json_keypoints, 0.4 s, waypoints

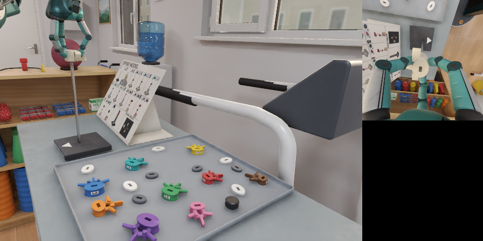R 440 391 1180, 2 0 -100, -93 38 -1, 37, tips 0 -30 151, 18 10 152, -26 15 152. Base. Camera 272 -439 1231, 55 77 -31, 82 -57 4
{"arm": {"points": [438.4, 391.1, 1299.7, 466.6, 380.3, 1180.1, 413.9, 402.0, 1179.3], "thumb": [0.0, -30.2, 151.5], "index": [17.9, 10.3, 151.5], "middle": [-25.6, 14.8, 152.1]}, "base": [0.0, 0.0, 0.000]}

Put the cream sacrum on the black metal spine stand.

{"arm": {"points": [437.8, 391.1, 1294.1, 459.1, 383.1, 1174.4, 420.2, 399.1, 1173.8], "thumb": [0.0, -17.8, 146.9], "index": [6.9, -1.6, 144.6], "middle": [-13.7, 3.8, 146.1]}}
